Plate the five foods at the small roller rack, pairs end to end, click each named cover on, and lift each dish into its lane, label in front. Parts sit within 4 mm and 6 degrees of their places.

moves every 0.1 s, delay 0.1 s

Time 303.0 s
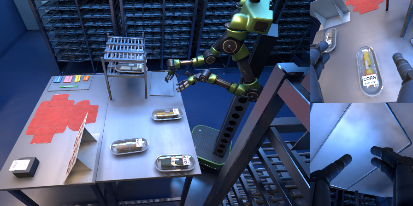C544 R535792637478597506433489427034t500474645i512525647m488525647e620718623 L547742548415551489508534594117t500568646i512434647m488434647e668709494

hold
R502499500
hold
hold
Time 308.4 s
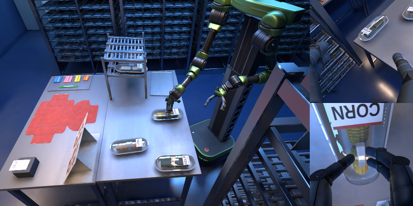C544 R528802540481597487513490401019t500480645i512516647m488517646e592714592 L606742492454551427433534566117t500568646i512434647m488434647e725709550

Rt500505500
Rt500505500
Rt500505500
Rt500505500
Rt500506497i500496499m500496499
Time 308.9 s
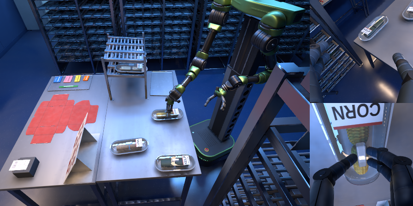C544 R528802540481597487513490401015t500486646i512517646m488517646e592715592 L606742492454551427433534566117t500568646i512434647m488434647e725709550

Rt500518491i500486495m500487495
Rt500527483i500477489m500478490
R501499500t500529482i500475488m500476489
R501497500t500526485i500477490m500478491
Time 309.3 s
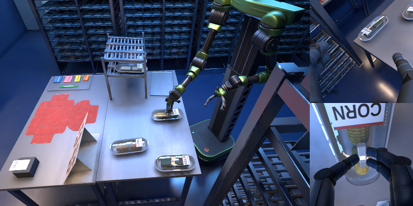C544 R528803540481597487513489401010t500489644i512515646m488515645e592715592 L606742492454551427433534566117t500568646i512434647m488434647e725709550

R501495500t500520490i500482493m500483494
R501493500500499500500m500483493
R500492501t500523487i500479490m500480491
Rt500526485i500476489m500477490
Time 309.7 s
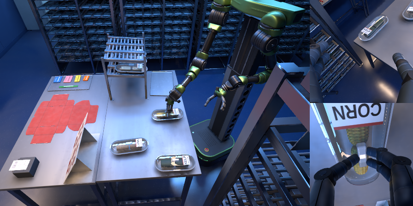C544 R528802540482597487514489402010t500489644i512515646m488516646e592715592 L606742492454551427433534566117t500568646i512434647m488434647e725709550

Rt500527484i500475488m500476489
hold
R501497501
hold
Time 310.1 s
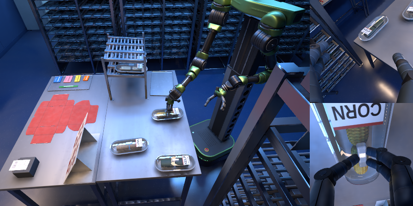C544 R528801540482597487514489402010t500489644i512515646m488515646e592715593 L606742492454551427433534566117t500568646i512434647m488434647e725709550

hold
hold
R501489501
R501479501
R500464501
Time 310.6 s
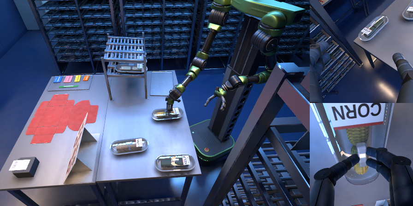C544 R528800540482597487514489402010t500489644i512515646m488515646e593716594 L606742492454551427433534566117t500568646i512434647m488434647e725709550

R498453502
R490442503i500473486m500481491
R481439506500501500500
R466440508t500524486i500471485
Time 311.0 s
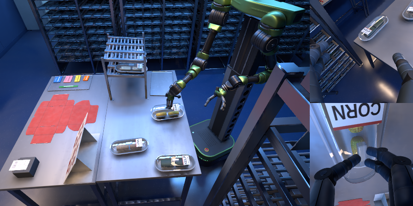C544 R527784540481597486514489402007t500491643i512516647m488512645e594717596 L607742492454551427433534566117t500568646i512434647m488434647e725709550

R453444511500501501500
R446447513
R442447514t500519491i500475488m500484493
R443447514500500501500t500515494i500478490m500487495
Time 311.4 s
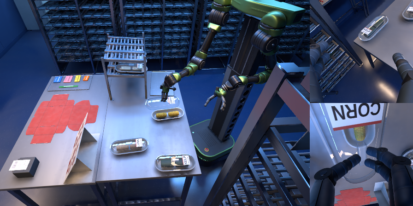C544 R512766543481597486513489401007t500490643i512516647m488512645e585712594 L606742492454551427433534566117t500568646i512434647m488434647e725709550

R444445514500500502500
R445444514t500516493m500488495
R447443514500501502500
R448441514
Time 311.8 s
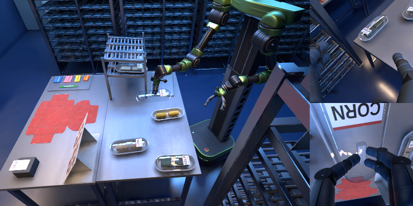C544 R491747548479597486513489401008t500489644i512516647m488512645e572703591 L606742492454551427433534566117t500568646i512434647m488434647e726709550

R450440515500501502500
R451438516
R454438517
R456436518500500502500
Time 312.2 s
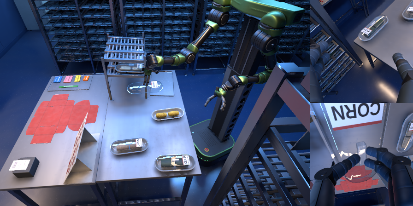C544 R476730552478597487512489401008t500489644i512516647m488512645e560690589 L606742492454551427433534566117t500568646i512434647m488434647e726709550

R457436520
R459435522
R461435525
R463435528499501501500i500478489
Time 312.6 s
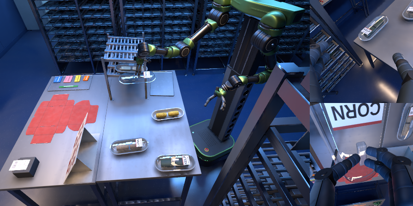C544 R460707559477596487513489401008t500489644i512516647m488512645e548675589 L606742492454551427433534566117t500568646i512434647m488434647e726709550

R466435531
R469436537500501502500
R472438542
R476442548
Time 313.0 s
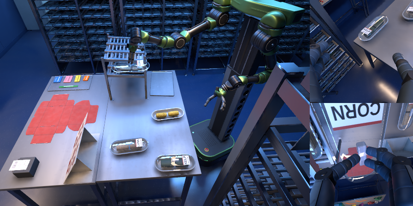C544 R449686570476596486512489401008t500489644i512516647m488512645e540659594 L606742492454551427433534566117t500568646i512434647m488434647e726709550

R479446554
R483452560
R487458566
R492466571t500516493i500477488
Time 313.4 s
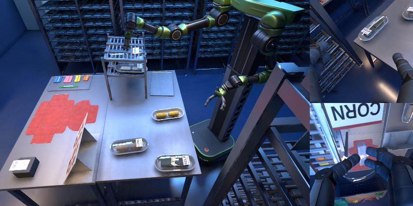C544 R443672586475596487512489401008t500489644i512516647m488512645e534649603 L606742492454551427433534566117t500568646i512434647m488434647e726709550

R495472574500501500500
R499480576
R502486577
R505493578
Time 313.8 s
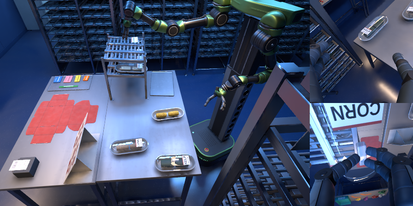C544 R441663610475596486511489401008t500489644i512516646m488512645e531649615 L606742492454551427433534566117t500568646i512434647m488434647e726709550

R507498579
R508503579
R509507578
R510510577
